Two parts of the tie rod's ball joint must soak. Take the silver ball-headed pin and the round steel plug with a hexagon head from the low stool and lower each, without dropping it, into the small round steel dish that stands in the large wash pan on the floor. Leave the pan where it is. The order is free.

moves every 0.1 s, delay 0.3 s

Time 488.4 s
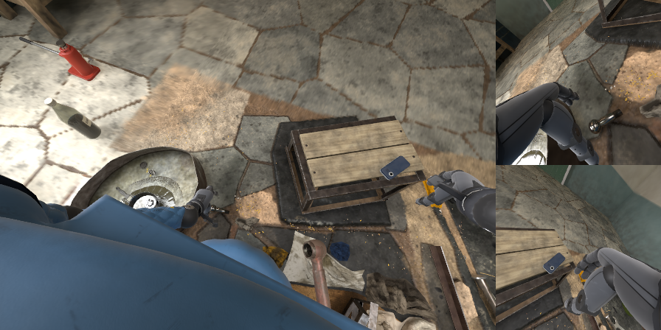C569 R619630281500600500576500565050t517513624i527580625m506580624r487541566e633542204 L459716287497599486482485403096t517513622i529394623m506393624r487460567e406606256

hold
hold
hold
hold
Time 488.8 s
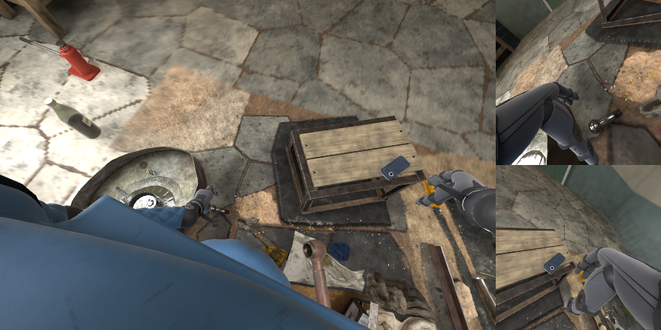C569 R619630281500600500576500565050t517513624i527580625m506580624r487541566e633542204 L459716287497599486482485403096t517513622i529394623m506393624r487460567e406606256

hold
hold
hold
hold
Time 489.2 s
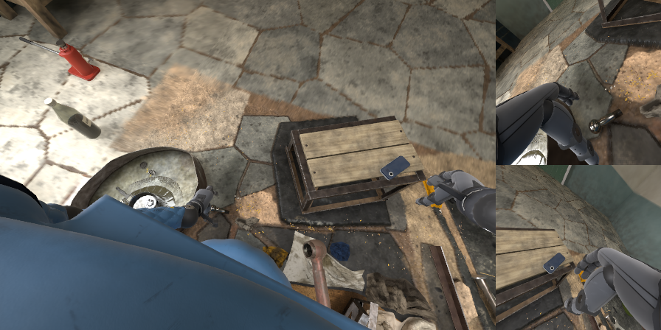C569 R619630281500600500576500565050t517513624i527580625m506580624r487541566e633542204 L459716287497599486482485403096t517513622i529394623m506393624r487460567e406606256

hold
hold
hold
hold
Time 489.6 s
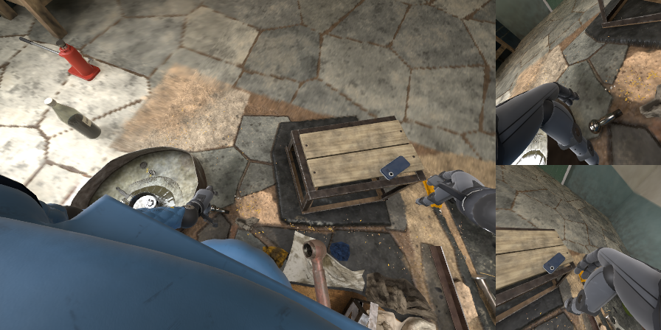C569 R619630281500600500576500565050t517513624i527580625m506580624r487541566e633542204 L459716287497599486482485403096t517513622i529394623m506393624r487460567e406606256

hold
hold
hold
hold
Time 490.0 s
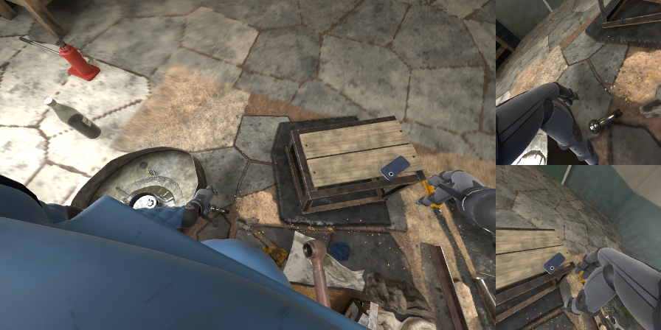C569 R619630281500600500576500565050t517513624i527580625m506580624r487541566e633542204 L459716287497599486482485403096t517513622i529394623m506393624r487460567e406606256

hold
hold
hold
hold
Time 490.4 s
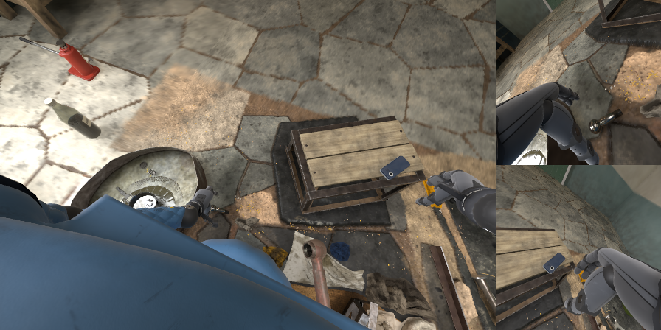C569 R619630281500600500576500565050t517513624i527580625m506580624r487541566e633542204 L459716287497599486482485403096t517513622i529394623m506393624r487460567e406606256

hold
hold
L502506499500501500500t500493502i500504501m500505500
L505514499501502500500t500490502i499507501m500508500
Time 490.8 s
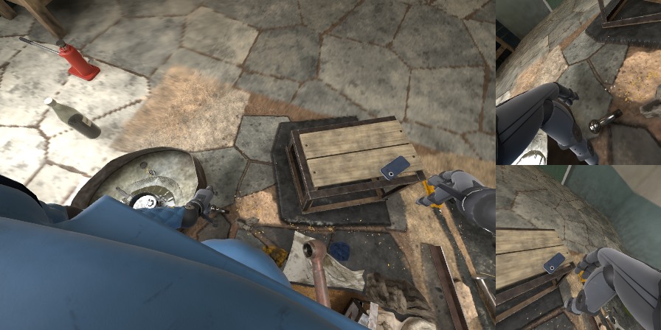C569 R619630281500600500576500565050t517513624i527580625m506580624r487541566e633542204 L459716287497599486482485403096t517513622i529394623m506393624r487460567e406606256

L507519498501503500500t500486501i499511501m500513500
L507521498501503499500i499513500m500513500
L507520498501503499500t500493500i499512500m500512500
L506518498i499511500m500512500
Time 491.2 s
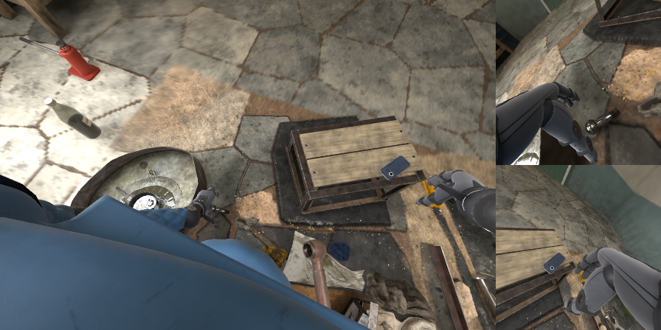C569 R620630281500600500576500565050t517513624i527580625m506580624r487541566e633542204 L461722287496599487479486403086t517504624i528402625m506401624r487460567e412609255

L503515498500501500500t500497498i499512500m500512500
L501512499500501500500t500492499i499510500m500511500
L500511500t500489500i500505500m500505500
L500511499t500499500m500501500
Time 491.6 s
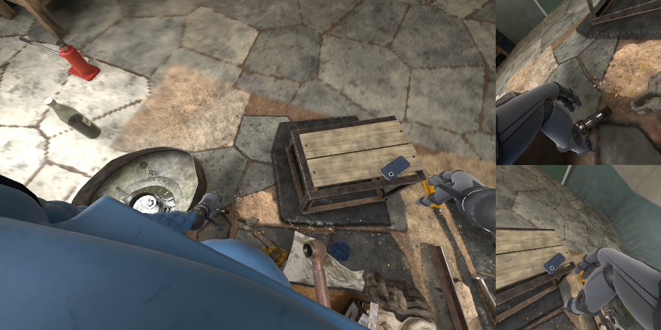C569 R619630281500600500576500565050t517513624i527580625m506580624r487541566e633542204 L464730286497599487476487404063t517496624i527417625m506417624r487460567e424612255

L500511498t500495500i500504500m500504500r500500499
L500509500t500499500i500501500m500501500
L500504502t500495500m500501500
Li500501500m500501500
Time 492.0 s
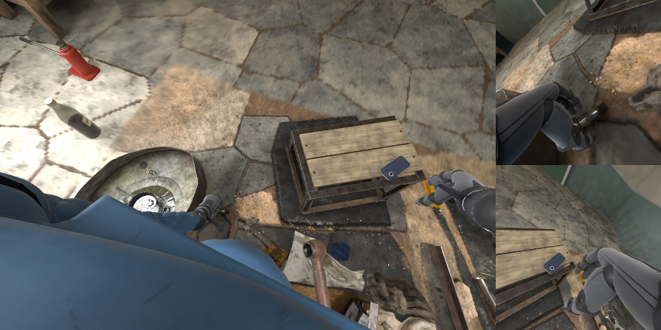C569 R619630281500600500576500565050t517513624i527580625m506580624r487541566e633542204 L463736285497599487475487404050t517489624i526423625m506422624r487460567e435613258

Lt500490499i500503500m500504499r500499498
Lt500498500i500497500m500499500r500500501
Lt500496500i500504500m500504500r500500501
Lt500497500
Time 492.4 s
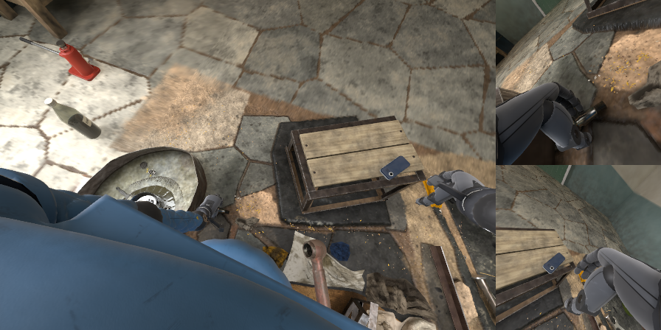C569 R619630281500600500576500565050t517513624i527580625m506580624r487541566e633542205 L464737286497599488475487404041t517484623i526426624m506425624r487460566e442613259

Lt500496500
Lt500496500i500505500m500504500
Lt500496500m500504500
Lt500496500i500505500m500504500
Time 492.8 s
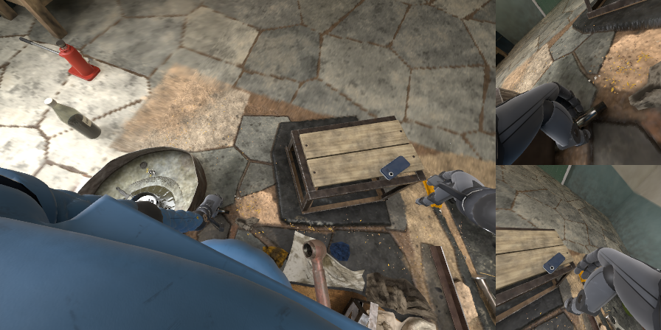C569 R619630281500600500576500565050t517513624i527580625m506580624r487541566e633542204 L464737286497599488475487404034t517479623i526428625m506429624r487460567e442613260

Lt500496500i499505500m500504500
Lt500496500i499506500m500504500
Lt500496500i499506499m500504500
Lt500501500i499507499m500499500
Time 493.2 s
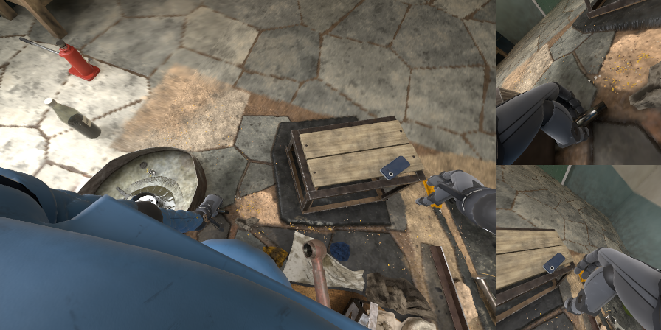C569 R619630281500600500576500565050t517513624i527580625m506580624r487541566e633542204 L464737286497599488475487404026t517475623i526431625m506433624r487460567e442613259

Li499506500m500499500
Lt500499500i500499500m500501500
L501497495499500500500t501490498i500503499m500506499r500500499
L501492494t501482495i500506497m500509497r500500497
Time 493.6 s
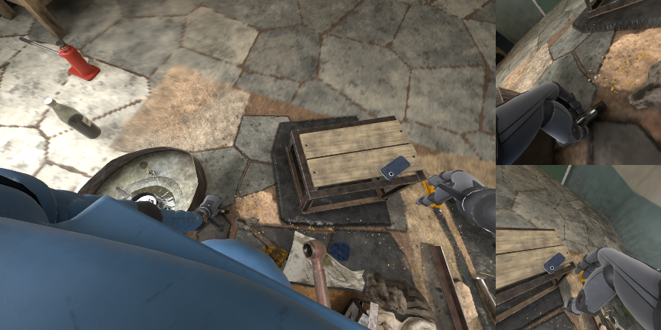C569 R619630281500600500576500565050t517513624i527580625m506580624r487541566e633542204 L463737286497599487475487404022t517474624i525437625m506434625r487460567e442613259

L499487500500500500500t502480494i499510497m500511496e468500484
L498484506m500509496r500500497
L499483504501500500500t502481494i499511497m500510496r500500497
L500485500r500500497
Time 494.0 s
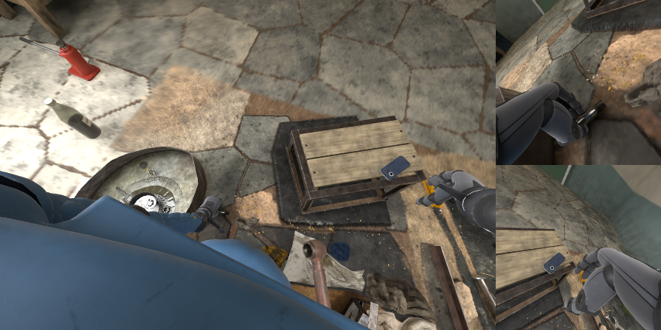C569 R619630281500600500576500565050t517513624i527580625m506580624r487541566e633542204 L464735284496599486476486404017t517470623i525437624m506436624r487460564e433613255

L500490499r500500497
L500495500r500500497
hold
L500498500r500499498
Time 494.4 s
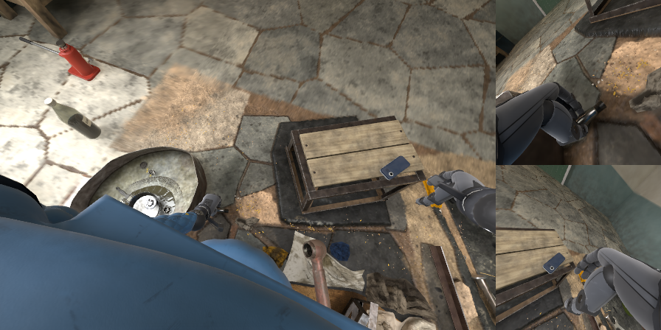C569 R619630281500600500576500565050t517513624i527580625m506580624r487541566e633542204 L463730285496599487476487404017t517470623i525437625m506437624r487460561e424612251

hold
hold
Lr500499499
hold
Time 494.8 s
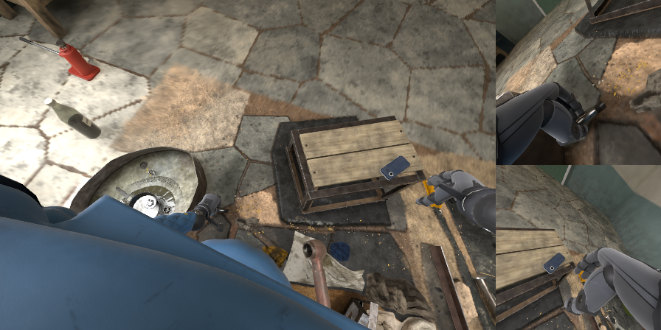C569 R619630281500600500576500565050t517513624i527580625m506580624r487541566e633542204 L463729285496599487476487404017t517470623i525437625m506437624r487459558e424612251

hold
hold
hold
hold
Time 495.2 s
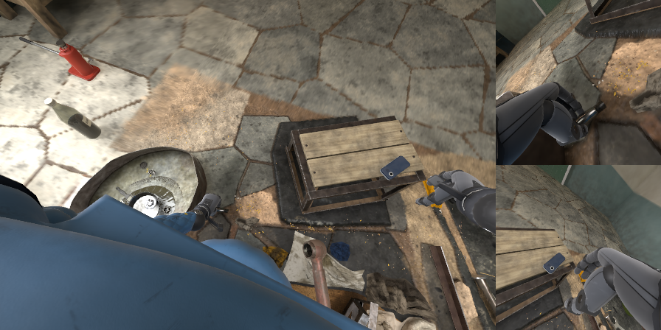C569 R619630281500600500576500565050t517513624i527580625m506580624r487541566e633542204 L463729285496599487476487404017t517470623i525437625m506437624r487458557e424612251

hold
hold
hold
hold
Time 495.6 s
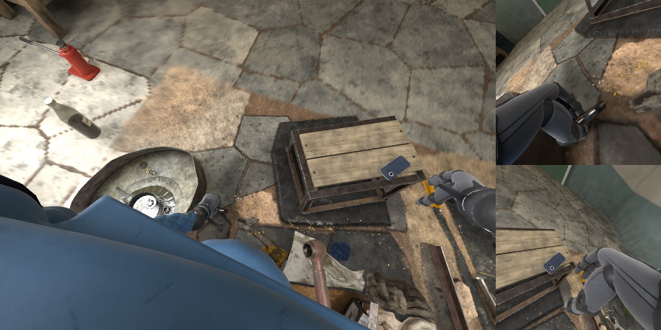C569 R619630281500600500576500565050t517513624i527580625m506580624r487541566e633542204 L463729285496599487476487404017t517470623i525437625m506437624r487458557e424612251

hold
hold
hold
hold
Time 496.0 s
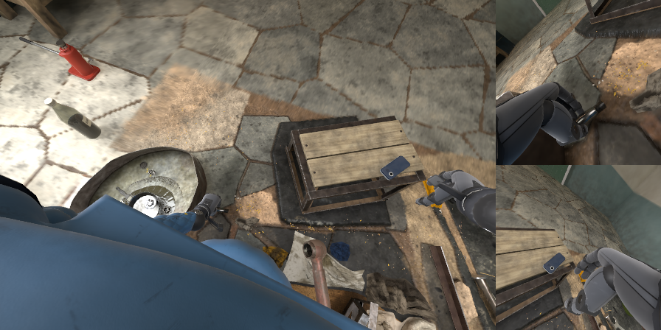C569 R619630281500600500576500565050t517513624i527580625m506580624r487541566e633542204 L463729285496599487476487404017t517470623i525437625m506437624r487458557e424612251

hold
hold
hold
hold
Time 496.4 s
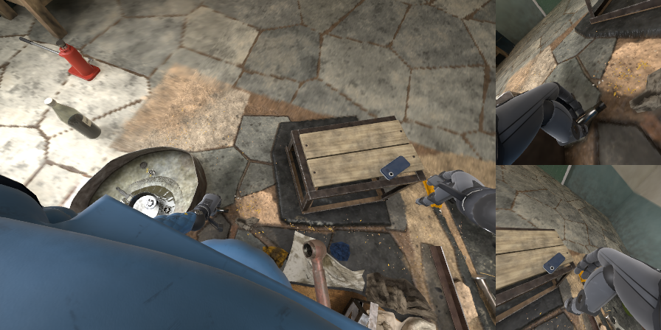C569 R619630281500600500576500565050t517513624i527580625m506580624r487541566e633542204 L463729285496599487476487404017t517470623i525437625m506437624r487458557e424612251

hold
hold
hold
hold
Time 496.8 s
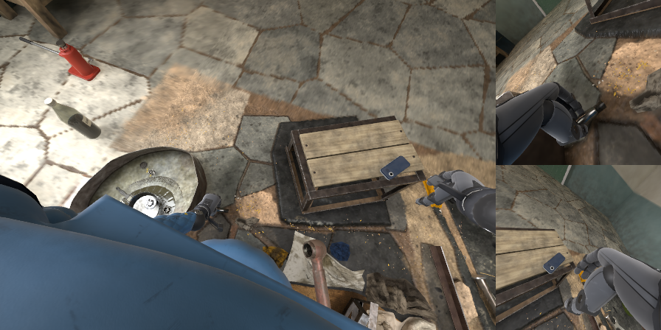C569 R619630281500600500576500565050t517513624i527580625m506580624r487541566e633542204 L463729285496599487476487404017t517470623i525437625m506437624r487458557e424612251

hold
hold
hold
hold
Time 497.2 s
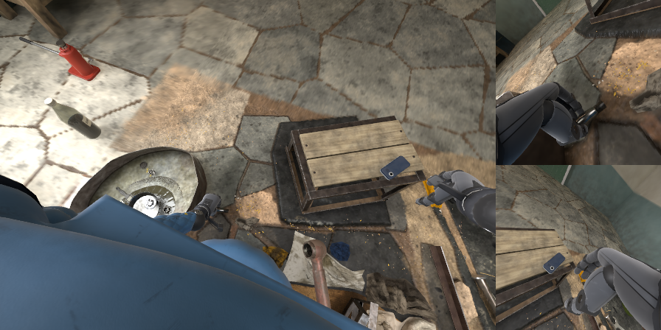C569 R619630281500600500576500565050t517513624i527580625m506580624r487541566e633542204 L463729285496599487476487404017t517470623i525437625m506437624r487458557e424612251

hold
hold
hold
hold
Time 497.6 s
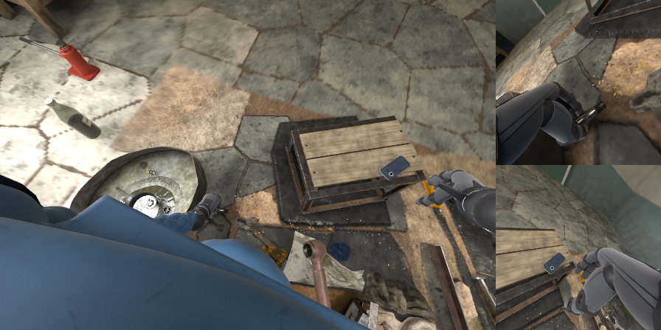C569 R619630281500600500576500565050t517513624i527580625m506580624r487541566e633542204 L463729285496599487476487404017t517470623i525437625m506437624r487458557e424612251

hold
hold
hold
hold
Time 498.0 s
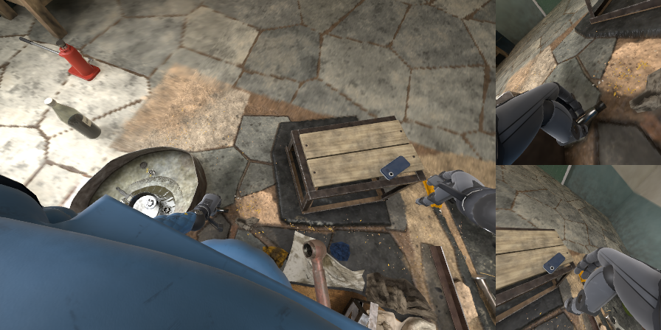C569 R619630281500600500576500565050t517513624i527580625m506580624r487541566e633542204 L463729285496599487476487404017t517470623i525437625m506437624r487458557e424612251

hold
hold
hold
hold
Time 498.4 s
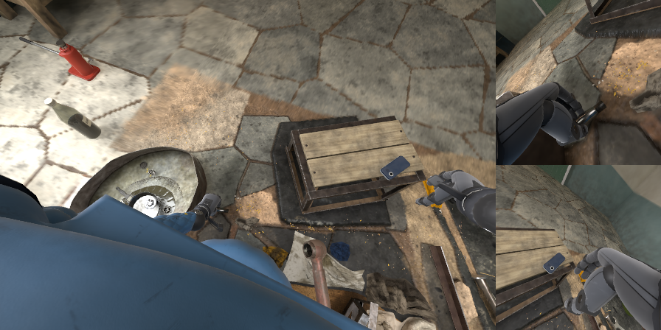C569 R619630281500600500576500565050t517513624i527580625m506580624r487541566e633542204 L463729285496599487476487404017t517470623i525437625m506437624r487458557e424612251

hold
hold
hold
hold
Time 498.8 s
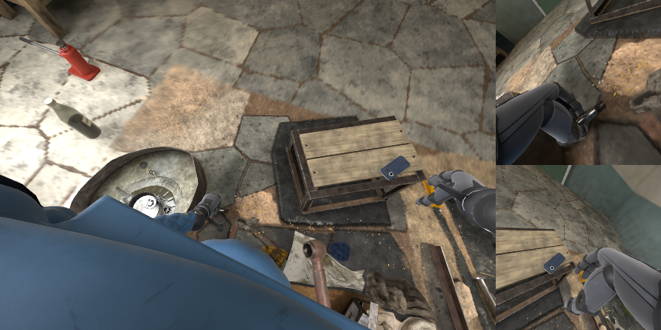C569 R619630281500600500576500565050t517513624i527580625m506580624r487541566e633542204 L463729285496599487476487404017t517470623i525437625m506437624r487458557e424612251

hold
hold
hold
hold
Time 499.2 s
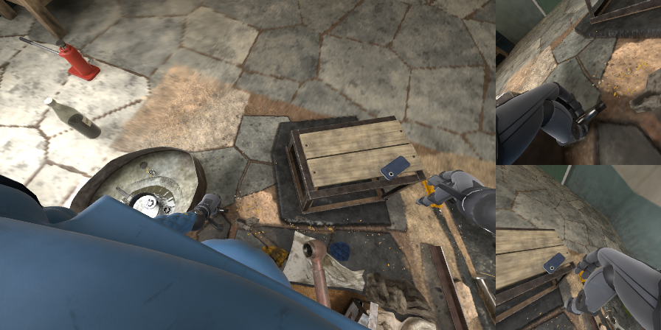C569 R619630281500600500576500565050t517513624i527580625m506580624r487541566e633542204 L463729285496599487476487404017t517470623i525437625m506437624r487458557e424612251

hold
hold
hold
hold
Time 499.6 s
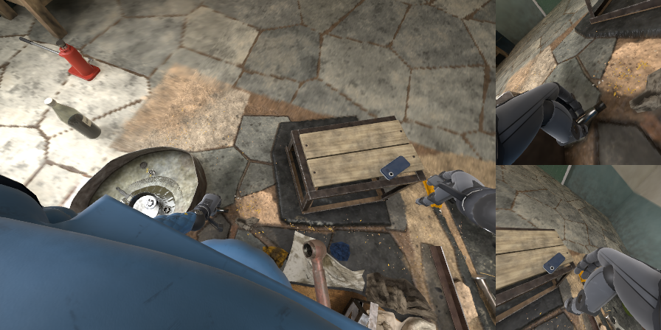C569 R619630281500600500576500565050t517513624i527580625m506580624r487541566e633542204 L463729285496599487476487404017t517470623i525437625m506437624r487458557e424612251

hold
hold
hold
hold
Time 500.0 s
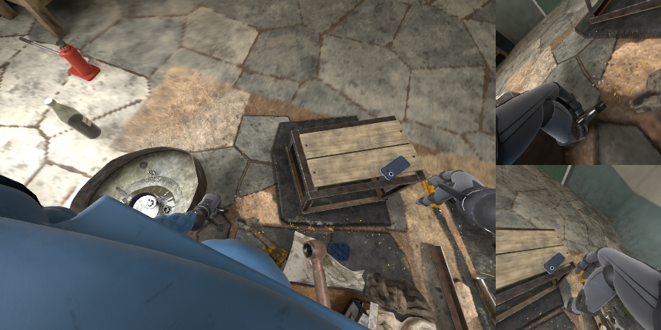C569 R619630281500600500576500565050t517513624i527580625m506580624r487541566e633542204 L463729285496599487476487404017t517470623i525437625m506437624r487458557e424612251

hold
hold
hold
hold
